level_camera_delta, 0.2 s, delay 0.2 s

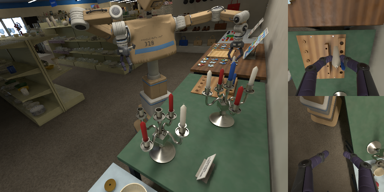R -143 306 825, 0 100 0, 63 0 -78, 38, tips 0 -28 146, 0 27 147. L 692 438 1130, 1 100 -1, 84 -1 -55, 15, tips 0 17 145, 0 -15 146. Base. Camera 637, -6 53 85, 99 12 0

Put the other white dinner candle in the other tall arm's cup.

R500500500500500500500t500500500i500500499 L424455494501471501485t500490496i500515494 B500500500
